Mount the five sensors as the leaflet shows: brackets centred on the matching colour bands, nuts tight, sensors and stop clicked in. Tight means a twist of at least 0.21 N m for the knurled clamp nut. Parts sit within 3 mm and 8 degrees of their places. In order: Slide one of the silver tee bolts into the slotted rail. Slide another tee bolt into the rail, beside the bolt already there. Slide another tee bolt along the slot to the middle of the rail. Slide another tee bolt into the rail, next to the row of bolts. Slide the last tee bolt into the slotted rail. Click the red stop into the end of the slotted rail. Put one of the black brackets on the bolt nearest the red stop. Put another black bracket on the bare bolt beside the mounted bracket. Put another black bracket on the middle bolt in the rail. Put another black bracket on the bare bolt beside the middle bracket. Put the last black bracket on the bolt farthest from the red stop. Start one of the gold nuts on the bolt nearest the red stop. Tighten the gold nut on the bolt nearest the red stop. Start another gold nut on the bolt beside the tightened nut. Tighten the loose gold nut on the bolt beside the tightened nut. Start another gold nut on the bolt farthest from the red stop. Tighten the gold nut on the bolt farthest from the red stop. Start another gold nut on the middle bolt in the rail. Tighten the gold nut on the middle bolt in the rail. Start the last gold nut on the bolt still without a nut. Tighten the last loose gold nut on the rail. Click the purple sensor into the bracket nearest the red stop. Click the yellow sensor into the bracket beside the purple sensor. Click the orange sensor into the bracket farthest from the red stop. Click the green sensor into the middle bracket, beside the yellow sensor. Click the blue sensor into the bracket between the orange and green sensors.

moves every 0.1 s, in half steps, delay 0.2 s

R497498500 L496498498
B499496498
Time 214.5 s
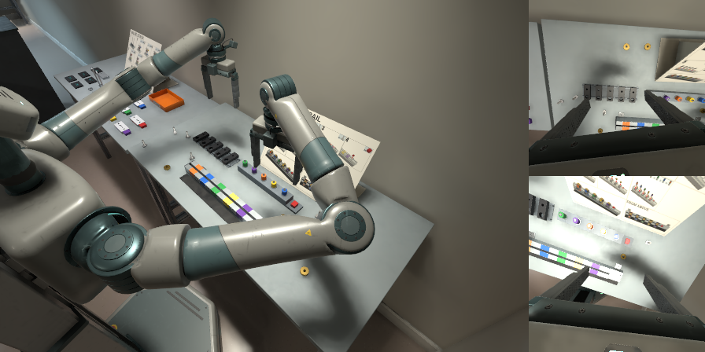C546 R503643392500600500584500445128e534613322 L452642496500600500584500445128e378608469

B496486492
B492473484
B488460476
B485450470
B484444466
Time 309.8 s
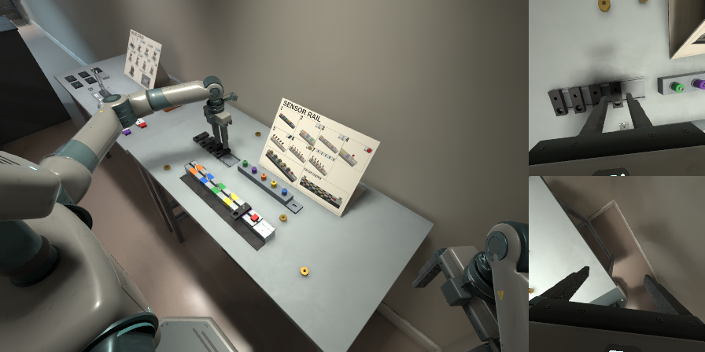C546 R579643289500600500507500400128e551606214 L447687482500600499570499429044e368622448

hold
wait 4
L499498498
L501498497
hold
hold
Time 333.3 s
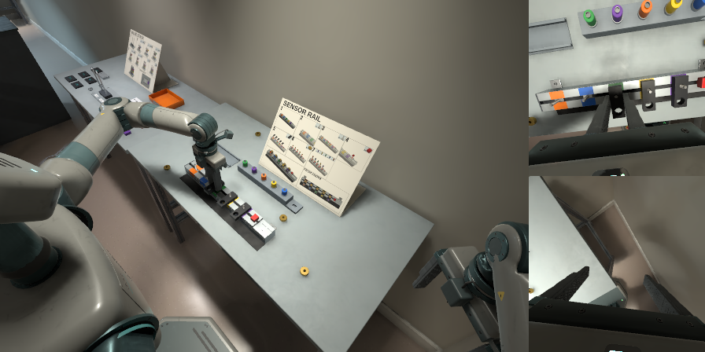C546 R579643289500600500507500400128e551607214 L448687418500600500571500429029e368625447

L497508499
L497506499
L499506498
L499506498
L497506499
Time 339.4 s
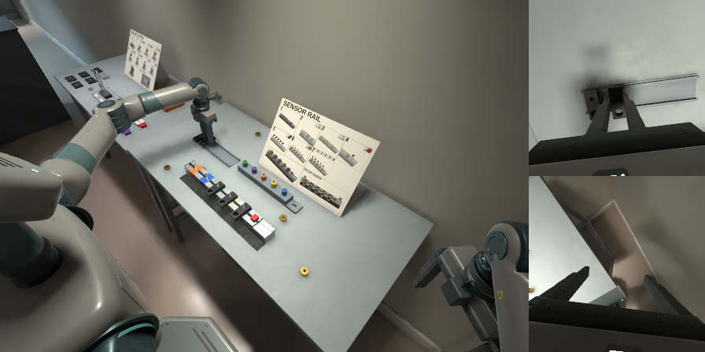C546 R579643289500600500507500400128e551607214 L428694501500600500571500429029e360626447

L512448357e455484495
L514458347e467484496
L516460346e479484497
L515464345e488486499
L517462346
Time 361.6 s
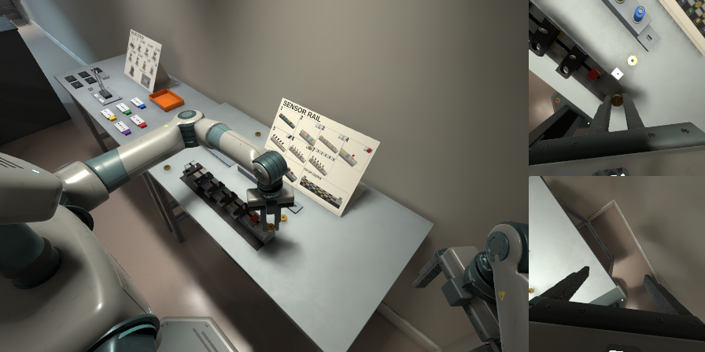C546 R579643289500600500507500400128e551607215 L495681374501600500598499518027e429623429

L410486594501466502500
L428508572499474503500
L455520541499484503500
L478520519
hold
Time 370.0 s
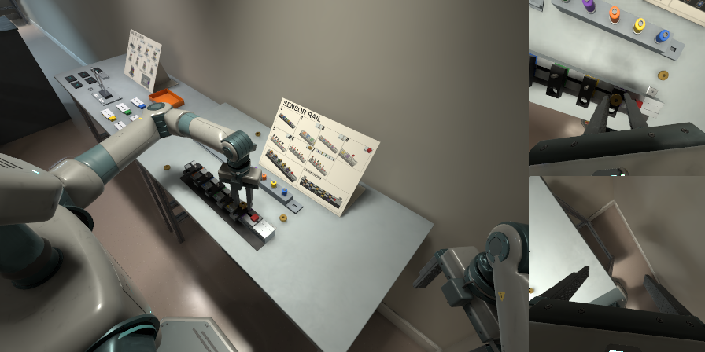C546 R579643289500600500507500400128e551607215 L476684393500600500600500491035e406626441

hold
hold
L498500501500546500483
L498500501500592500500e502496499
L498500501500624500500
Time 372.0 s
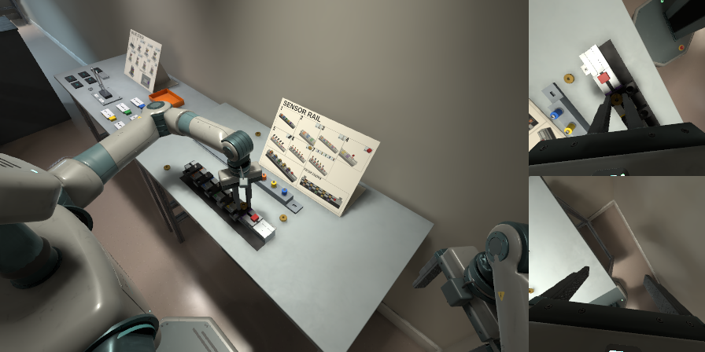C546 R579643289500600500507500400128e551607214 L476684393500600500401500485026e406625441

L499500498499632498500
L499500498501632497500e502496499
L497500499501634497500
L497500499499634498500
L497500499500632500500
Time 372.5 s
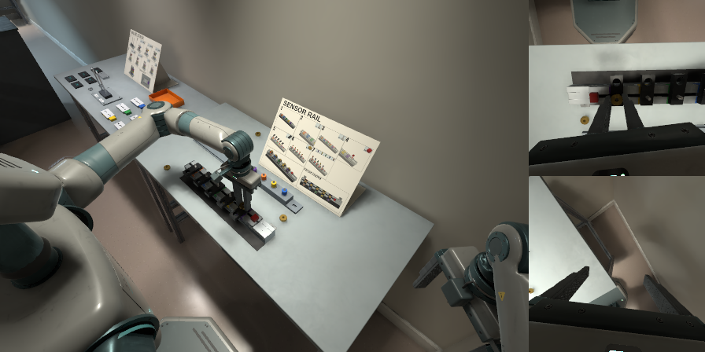C546 R579643289500600500507500400128e551606214 L476684393500600500436500577026e406624441

L497500499500632500500
L497500499500630500500
L497500499500598500500
L497500499500552500515
L498500501500484500509e502498499
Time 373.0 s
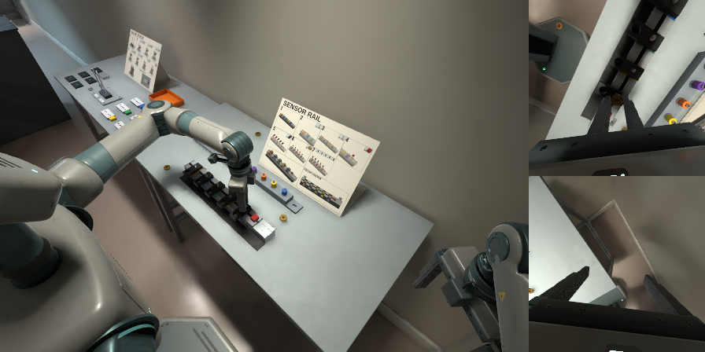C546 R579643289500600500507500400128e551606214 L476684393500600501532499595026e406624441

L498500501497424499500
L498498501499386498500
L496498500500370500500e501500502
L497496499500368500500
L497496499500368500500
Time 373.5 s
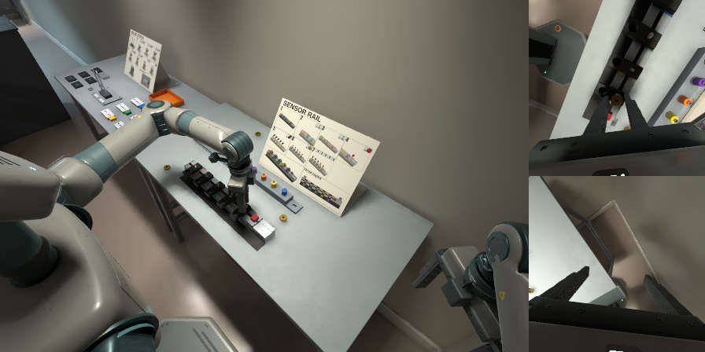C546 R579643289500600500507500400128e551606214 L476685393500600500498500600035e406624441

L498496501500368500500
L496498500500368500500
L497500499500366500500
L497500499500366500500
L498500501500368500500e500498500
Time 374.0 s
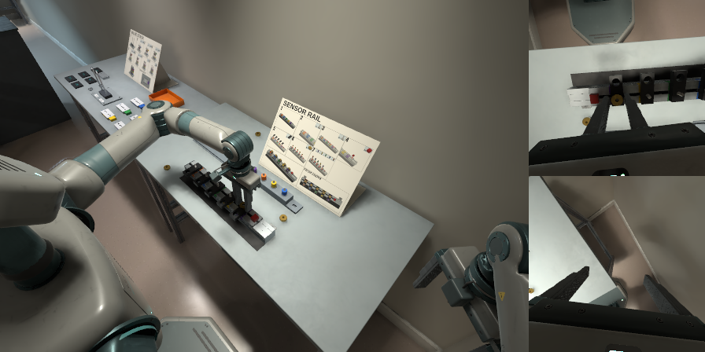C546 R579643289500600500507500400128e551608215 L476684393500600500413500549035e406625441

L498498501500368500500
L498498501500368500500
L497500499500368500500
L497498499500368500500
L497498499500366500500
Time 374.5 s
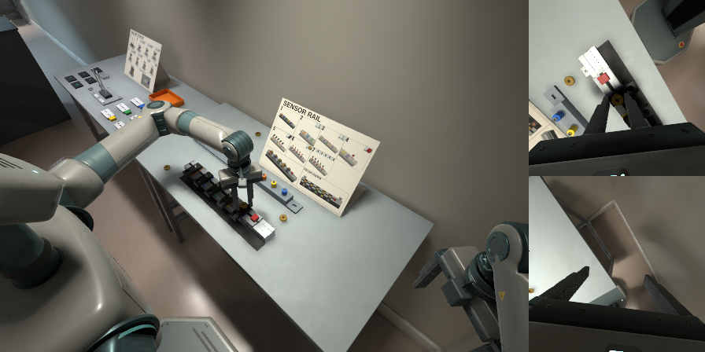C546 R579643289500600500507500400128e551607214 L476685393500600500413500450035e406625441

L497498499500366500500
L496500500500368500500e502500499
L496498500500368500500
L496498500500368500500
L498498501500368500500
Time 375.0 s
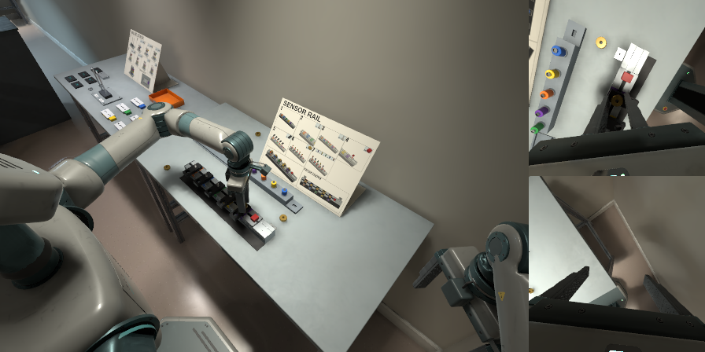C546 R579643289500600500507500400128e551607215 L476685393500600500499500400035e406625441

L498498501500368500500
L498498501500366500500
L497498499499366498500e498500501
L497500499499368498500
L496498500500396500500
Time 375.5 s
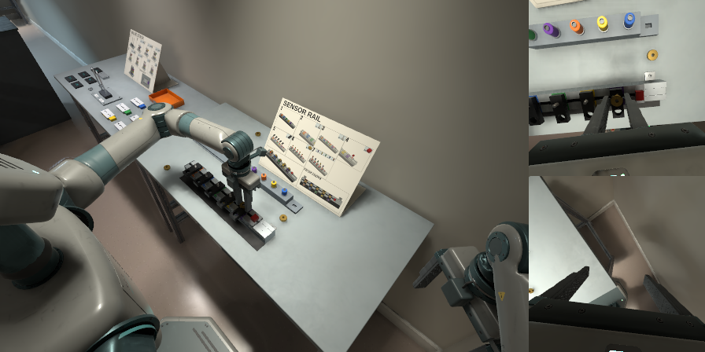C546 R579643289500600500507500400128e551607215 L476684393500600500586500449035e406626440

L496498500500440500500
L497498499
hold
hold
L497498499500508500483
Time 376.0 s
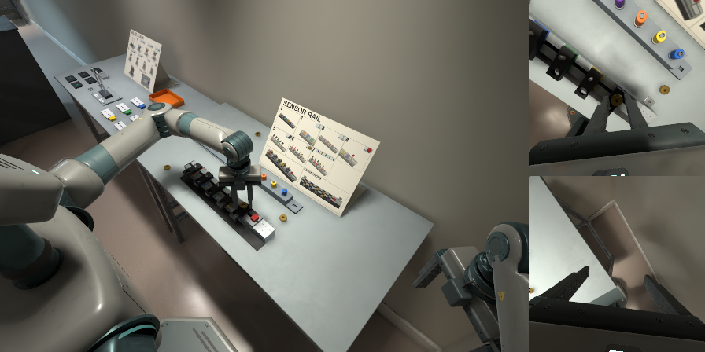C546 R579643289500600500507500400128e551607215 L476685393500600500600500504035e406626441

L497498499500546500500
L498500501500590500500
L498500501500620500500
L498500501500630500500
L497500499500632500500e502496499
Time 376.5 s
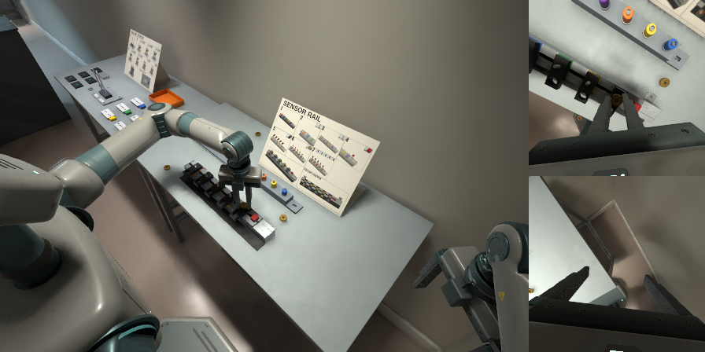C546 R579643289500600500507500400128e551607215 L476684393500600500595500469027e406626441

L497500499500632500500
L496500500500632500500
L496500502500632500500
L496500502500632500500
L498498501502632499500
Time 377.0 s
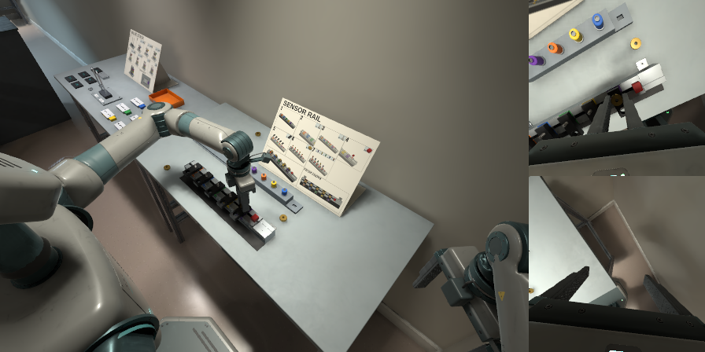C546 R579643289500600500507500400128e551607214 L476685393500600500513500401027e406626441

L498498501502632499500e504496498
L498498501502634499500
L498498501502634499500
L498498501501632497500
L498498501500632500500
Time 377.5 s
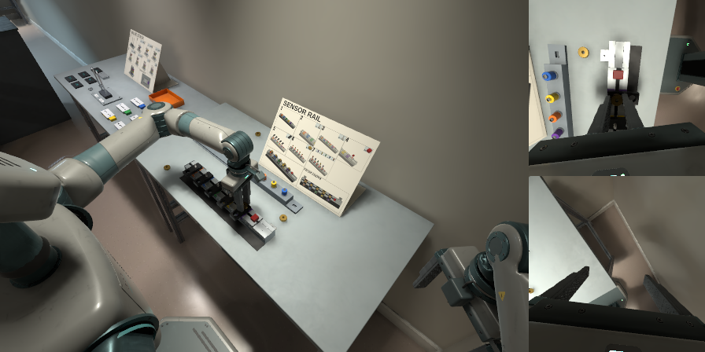C546 R579643289500600500507500400128e551606214 L476685393500600500428500431026e406625441

L498498501500632500500
L497498499500632500500e503494501
L497500499501632497500
L497500499501632497500
L497498499499632498500
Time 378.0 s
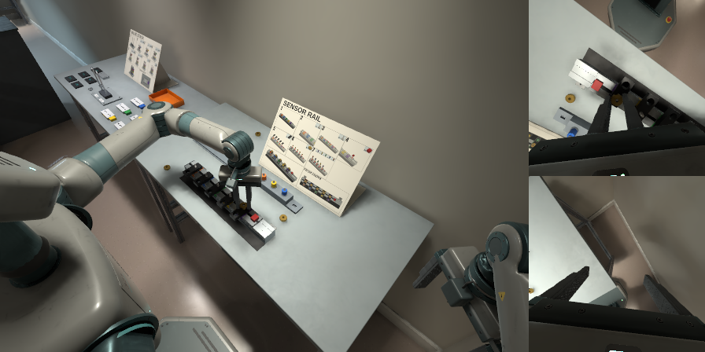C546 R579643289500600500507500400128e551608215 L476685393500600500403500526026e406624441

L497500499500632500500e500496500
L497500499500632500500
L497498499500632500500
L497498499500632500500
L498498501500630500500
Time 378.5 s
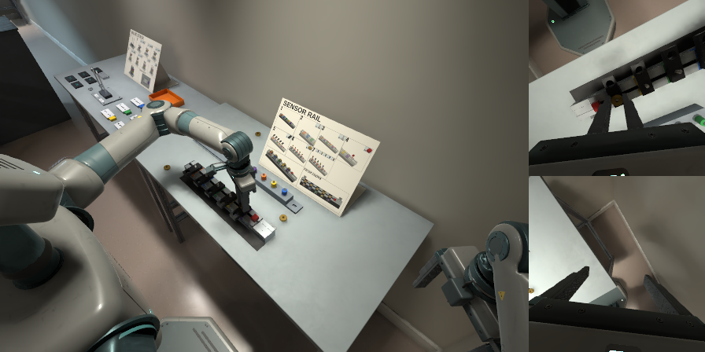C546 R579643289500600500507500400128e551607214 L476685393500600501473500596026e406624441

L498498501500598500500
L498498501500554500514
L498498501500484500509
L498498501500424500500
L497500499499386498500e500498500
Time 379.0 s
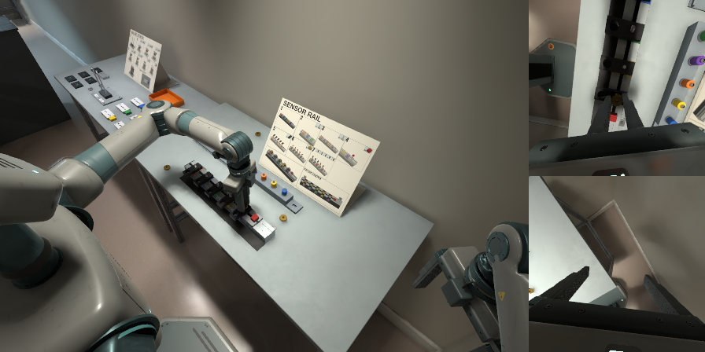C546 R579643289500600500507500400128e551607214 L476685393500600500544500590038e406624441

L497498499499372498500
L496498500500368500500
L496498500500368500500
L497500499500368500500
L498498501500368500500
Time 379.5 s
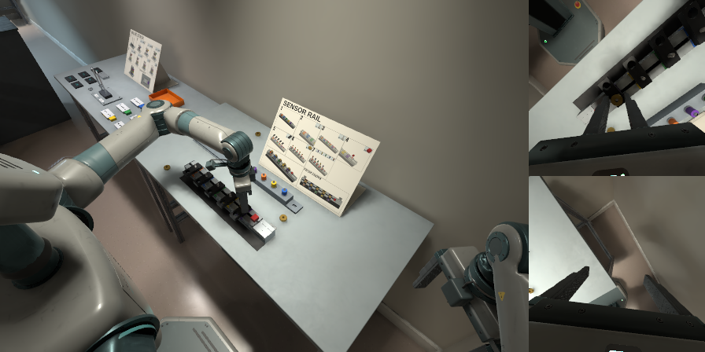C546 R579643289500600500507500400128e551607215 L476685393500600500458500591035e406624441

L498498501500368500500e504502498
L498498501500368500500
L497498499500368500500
L497498499499368498500
L497498499500368500500e502502499
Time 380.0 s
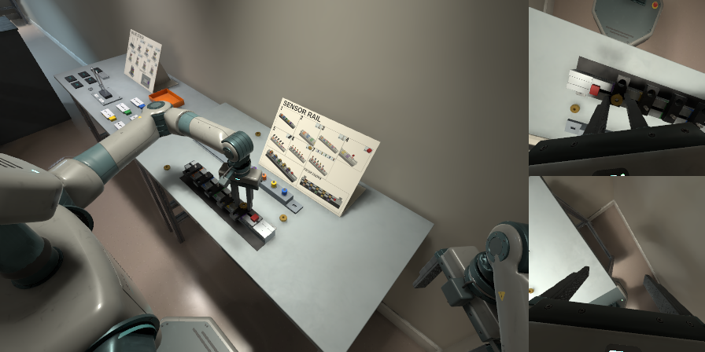C546 R579643289500600500507500400128e551607214 L476685393500600500401500511035e406625441

L497498499500368500500
L497498499500368500500
L497498499500368500500e504502498
L496498500500368500500
L496498500500368500500
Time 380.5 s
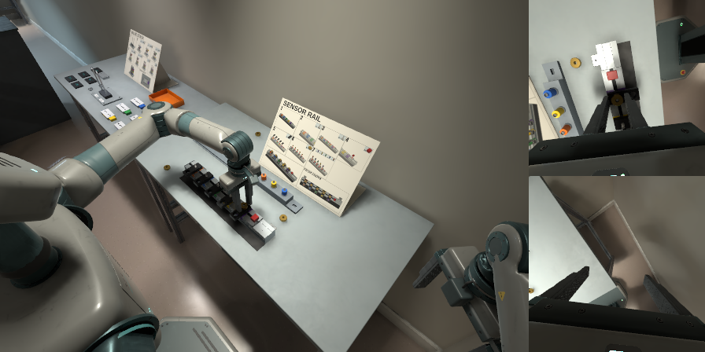C546 R579643289500600500507500400128e551606214 L476685393500600500440500420035e406625441

L496498500500368500500
L498498501500368500500e504502498
L498498501500368500500
L498498501499368498500
L497500499499368498500e502504499
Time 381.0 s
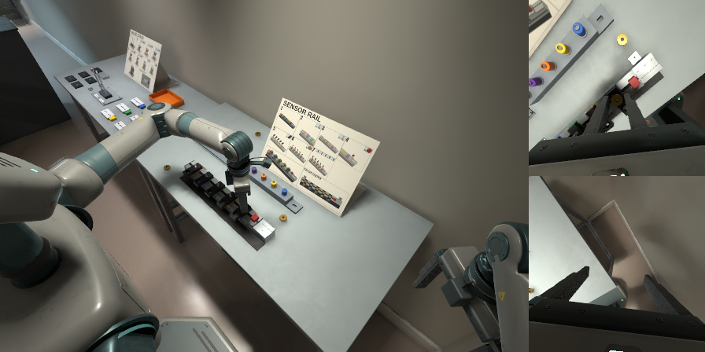C546 R579643289500600500507500400128e551606214 L476684393500600500538500407035e406626440

L497498499499368498500
L497498499500370500500
L497498499500398500500
L497498499500442500500
hold
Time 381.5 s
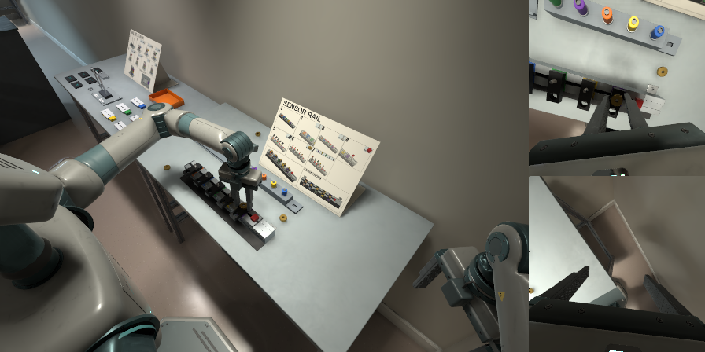C546 R579643289500600500507500400128e551607215 L476684393500600500599500483035e406626440

hold
hold
L497500499500548500483
L496500500500596500500e500496500
L496500502500628500500
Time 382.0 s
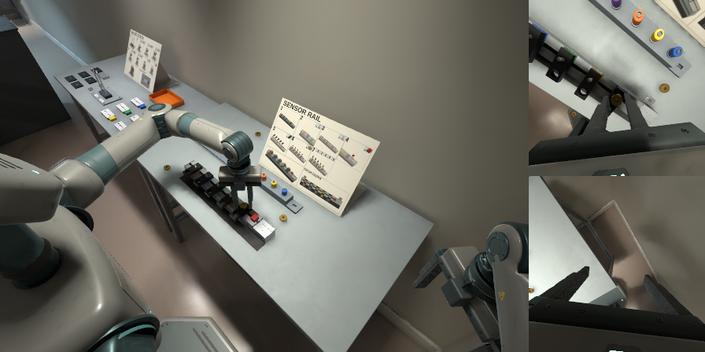C546 R579643289500600500507500400128e551607215 L476684393500600500600500498035e406627440

L496500502500636500500
L496500502500638500500
L496500502500638500500
L496500502500638500500e504496498
L496500502503638501500
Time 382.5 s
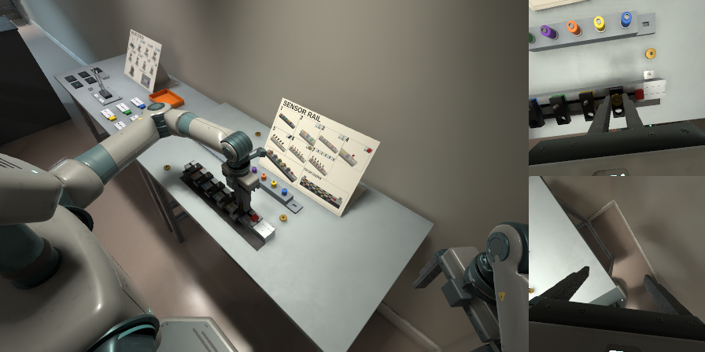C546 R579643289500600500507500400128e551607214 L476685393501600500554500416026e406626441

L498500501503638501500
L498500501502638499500
L498500501500638500500
L498500501502638499500e504496498
L498500501502638499500
